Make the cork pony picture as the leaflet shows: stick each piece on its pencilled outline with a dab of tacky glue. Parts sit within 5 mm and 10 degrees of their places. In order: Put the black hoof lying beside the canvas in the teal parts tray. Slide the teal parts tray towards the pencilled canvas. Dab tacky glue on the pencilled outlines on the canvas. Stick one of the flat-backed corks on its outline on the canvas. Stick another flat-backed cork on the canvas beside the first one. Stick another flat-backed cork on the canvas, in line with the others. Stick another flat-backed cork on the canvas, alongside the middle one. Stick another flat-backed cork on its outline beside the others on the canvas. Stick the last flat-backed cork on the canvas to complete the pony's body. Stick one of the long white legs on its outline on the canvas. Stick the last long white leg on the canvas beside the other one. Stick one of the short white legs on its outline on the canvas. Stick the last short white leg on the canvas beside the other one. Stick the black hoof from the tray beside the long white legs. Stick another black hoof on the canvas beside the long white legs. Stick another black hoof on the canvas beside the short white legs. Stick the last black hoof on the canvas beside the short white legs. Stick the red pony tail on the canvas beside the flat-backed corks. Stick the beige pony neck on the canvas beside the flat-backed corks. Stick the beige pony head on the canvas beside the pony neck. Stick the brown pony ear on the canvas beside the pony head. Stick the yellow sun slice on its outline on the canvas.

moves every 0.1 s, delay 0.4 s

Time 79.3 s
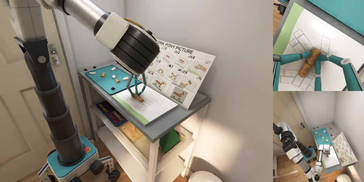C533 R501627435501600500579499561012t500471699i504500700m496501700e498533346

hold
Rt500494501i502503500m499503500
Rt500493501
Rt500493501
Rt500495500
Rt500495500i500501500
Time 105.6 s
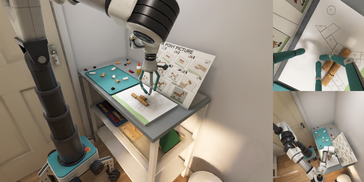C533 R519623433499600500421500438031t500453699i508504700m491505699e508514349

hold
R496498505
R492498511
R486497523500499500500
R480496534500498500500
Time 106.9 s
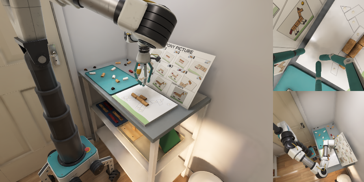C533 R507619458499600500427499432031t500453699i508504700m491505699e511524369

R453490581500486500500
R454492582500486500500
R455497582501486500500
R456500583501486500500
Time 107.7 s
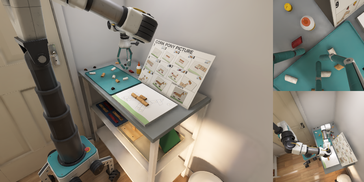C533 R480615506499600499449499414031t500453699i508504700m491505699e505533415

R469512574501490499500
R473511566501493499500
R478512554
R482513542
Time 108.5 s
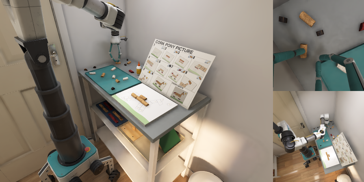C533 R460623554498600498469498405031t500453699i508504700m491505699e470531463

hold
hold
hold
hold
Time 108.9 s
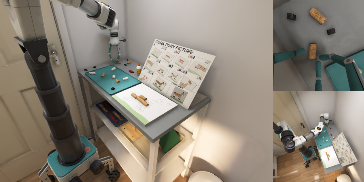C533 R458626559499600499470499405031t500453699i508504700m491505699e458530469

hold
R500499498
hold
hold
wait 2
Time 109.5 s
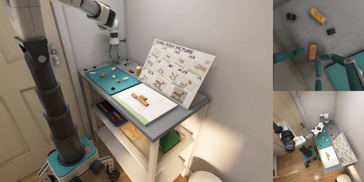C533 R458627559499600500469499405031t500453699i508504700m491505699e458530469

Rt500498501i496498500m504498500
Ri497499500
hold
hold
hold
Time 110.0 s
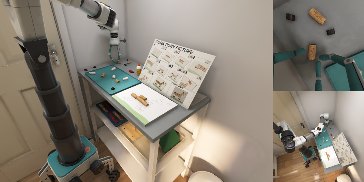C533 R458627559499600500469499405031t500453699i508504700m491505699e459530469

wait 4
R498506499500499500500t500505500i497498500m504498500
R498513499
R497516499t500505499
R498512500501499500500t500505499i497499499
R498507500t500505500
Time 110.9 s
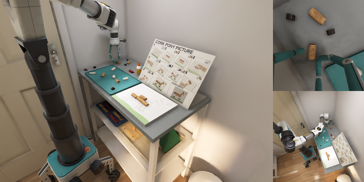C533 R458627559499600500470499405027t500452700i505503700m494503700e458530469

Rt500505500
Rt500505500
R499503499t500505500
Rt500505500
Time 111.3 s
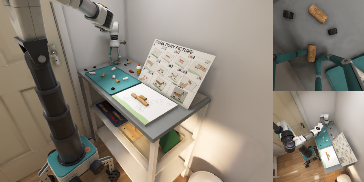C533 R458631559499600500471500404021t500460699i505502700m495502700e455531470

Rt500505500
Rt500505500
Rt500500501
Rt500503499i493497497m507496497
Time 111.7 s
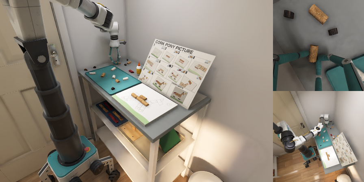C533 R458631559499600500471500404017t500466699i505502700m495502700e455531470

Rt500508498i488494495m512493495
Rt500511497i484492493m516491493
hold
Rt500509498i484493493
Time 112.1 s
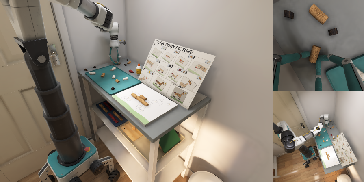C533 R458631559499600500471500404015t500468700i505502700m495502700e455531470

hold
Rt500509498
hold
Rt500493500i501503500m498501500
Rt500493501
Rt500492501
Rt500493501m499501501
Rt500494500i501503502m498502502
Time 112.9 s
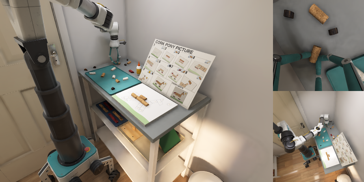C533 R458631559499600500471500404012t500471699i504500699m496502699e454532470

Ri501504502
Rt500497499
Rt500500499i501505501
Rt500501500i502506502
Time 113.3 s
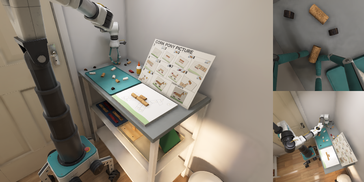C533 R458631559499600500471500404019t500463699i505502699m495503699e455532470

Rm497502501
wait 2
R498498497i501500500m500499500
R498493496499500500500
R498487496499497498500m501498500
R499481497499493495500m501499500
R499484497499489492500t500499500m501500500
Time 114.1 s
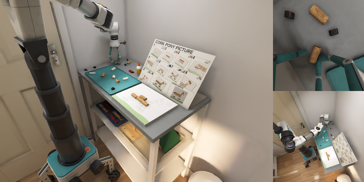C533 R458631560499600501471500404023t500460699i505503700m494504699e455531470

R501490497498488491500i499500500m500501500
R501497497498489492500
R500500498498491494500t500499501
R500500498
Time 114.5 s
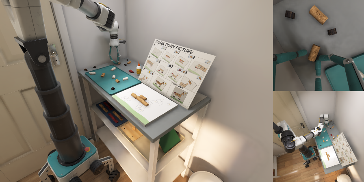C533 R458628559501600500473500404023t500460699i506503700m494502700e458531469

Rt500499500
R500499499500499499500
hold
hold
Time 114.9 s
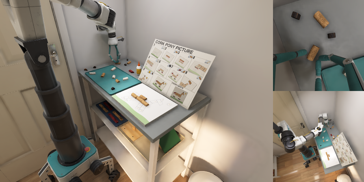C533 R459627558509600498485500401024t500458699i506503700m494503700e458531469

hold
R499507500t500505500i496498500m504498500
R500513501500501500500
R500516501t500505500
R500512501t500505500
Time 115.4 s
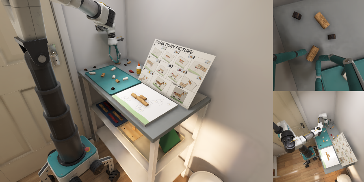C533 R459627558511599498488500401025t500457699i506503700m494503700e458531469

Rt500505500
Rt500505500
Rt500505500
R500503499t500505500
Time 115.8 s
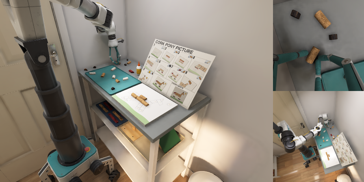C533 R459631558511599498487499401019t500463699i505502701m495502701e454531470

Rt500505500
Rt500502499i493497497m505498498
Rt500506498i488494495m510494496
Rt500510497i483491492m515491493
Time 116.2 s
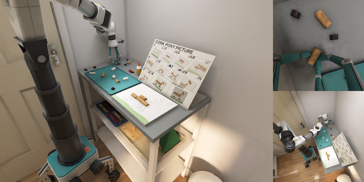C533 R459631559511599498487500401014t500470700i505502701m496502700e452532471

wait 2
R499497498t500508499i485492494m513493495
R500491496t500506499i487494495m511494496
R504482486t500505499i489495496m510495497e538497486
R508475473500501500500t500504499i490496496m509496497e558497474
R516473453500503500500i491496497m508497497e575499458
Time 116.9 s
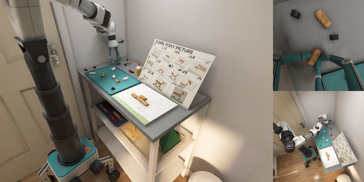C533 R460631559511599498487500401011t500472699i504502700m496501699e452532471

R522475436500507501500t500503500i492496497
R527478423500511501500m507497497
R530479416500516501500i492497497
R531482412499519501500t500503499
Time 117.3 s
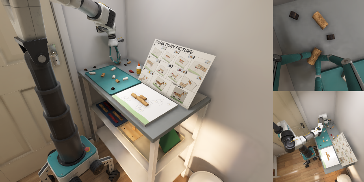C533 R461627556512599498487500401012t500471699i504501700m496501700e462531467

R531484411499520501500i493497497m506498498
R531486412499521501500
R531488412499521501500
R531493411499521501500
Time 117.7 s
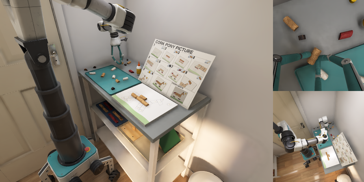C533 R470620531511599498475501403013t500471699i505501700m496501700e492533442

R532496411499521500500
R531501411498521500500
R531503411498521500500
R531505412498520500500
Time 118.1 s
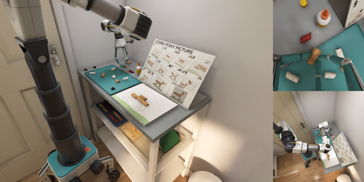C533 R480616503509600496454501411013t500471699i505501700m496501700e505533416

R530506414499519500500
R528505420499516500500
R525504429499512500500
R520505441499508500500
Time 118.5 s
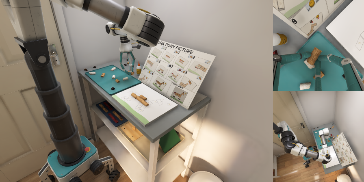C533 R491616475508599494435500424013t500471699i505501700m496501700e511530389

R515507454
R509509469
R505510483
R501507492
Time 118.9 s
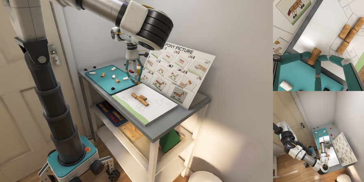C533 R501618449506599492423500436013t500471699i505501700m495501700e510524366

hold
hold
hold
R499499500
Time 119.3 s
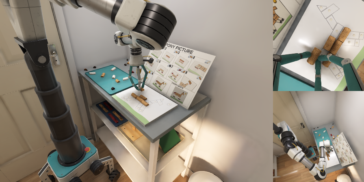C533 R504621439506599491421499438013t500471699i505501700m495501700e509522359

hold
R499503501t500506498i489495495m511495495
R499510501t500509498i486493494m514494494
R498515500500499500500i485493494
R498515500t500504500i489496496m510496496
R498510500t500502500i487497495m512498496
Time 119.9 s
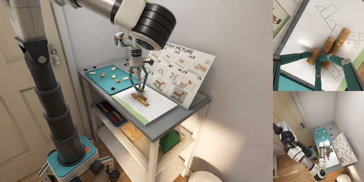C533 R504622439506599491421499438013t500471699i505501700m495501700e509522359

Rt500501501i488496496
Rt500502500
Rm512496496
hold
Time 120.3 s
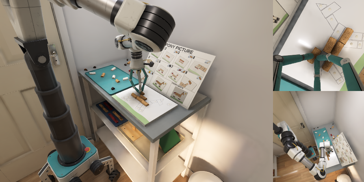C533 R504625439506599491422500438008t500478698i504499700m496499699e509523360

Ri487494495
Rt500495500i502503499m498503499
Rt500493501
Rt500492501m498503499
Rt500492502i503502500m497503501
Rt500493501i503502500m495504501
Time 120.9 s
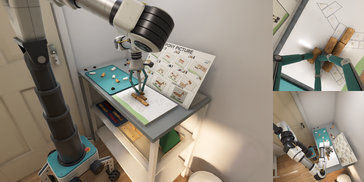C533 R504626439507599492422500438008t500477697i504501700m496500700e509524360

Rt500495500m495505502
Rm495505502
Rt500497499m495505502
Rt500496499
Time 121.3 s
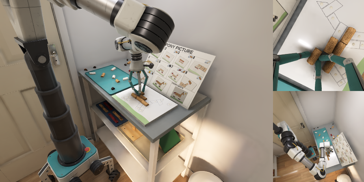C533 R504627439506599491422499438020t500466699i507504700m494503699e508524360

Rt500496500m495504502
Rt500497500m495502502
Rm495501502
Rm495500502
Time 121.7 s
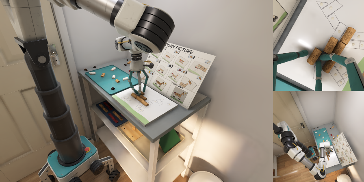C533 R504627439506599491422499438026t500462698i509505700m492505699e509524360

Rm495499502
hold
R499495500m494499502
R499487500m493499502e502491495
R504482504502501501500m494500502e503487495
R512483511504501502500t500498500m501501499
R520489517506501504500t500497501m505501499
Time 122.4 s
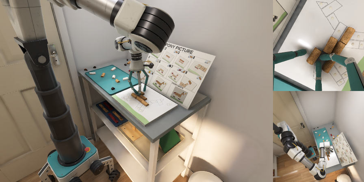C533 R504627439506599491422499438029t500458698i509505700m491505699e509524360

R526495520507501505500t500497501
R523502518507501505500t500498501m503500499
R514511511
R504514504
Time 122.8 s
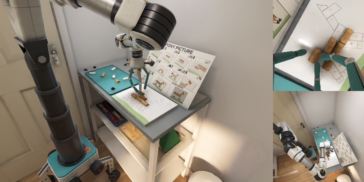C533 R506623441505600493421500438033t500456698i509505700m486505701e510521359

R496512498
R492506495
R488502492
R488500491
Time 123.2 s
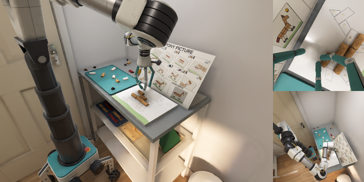C533 R513624446499600500421499439032t500454699i509505700m490505699e510521360

R487500490500500500500
R488499491
R490499492
R492499494
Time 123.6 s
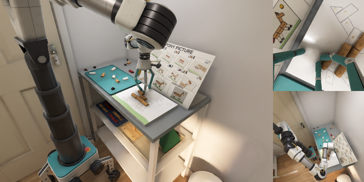C533 R511627445499600500421500439032t500454699i509505700m490505699e509521359

R494499496m500501500
hold
hold
R500497501
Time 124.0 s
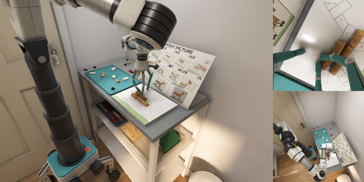C533 R508627442499600500421500439032t500454699i509505699m490505699e509521356

R502495502
R506490504
R509486504
R513484503
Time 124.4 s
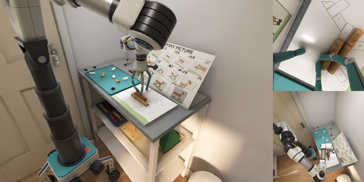C533 R507627441499600500421500439032t500454699i509505699m491505699e508521356

R517487500
R516491499
hold
R504497499
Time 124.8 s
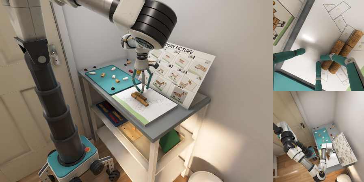C533 R509625442499600500421500439032t500454699i509505699m491505699e509520356

hold
hold
hold
hold
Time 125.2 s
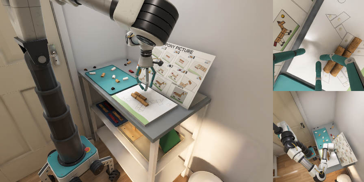C533 R514622442499600500421500439032t500454699i509505699m491505699e509518356

hold
R498499501
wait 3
R496498504
R493497510
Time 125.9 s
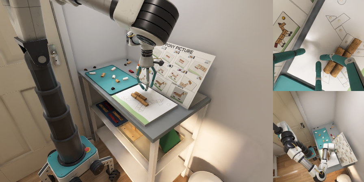C533 R514621442499600500421500439032t500454699i509505699m491505699e509518356

R487495521500501500500
R481493532501502500500
R475490545501506499500
R469488557502510499500e505519543
R464485567503516498500e504521552
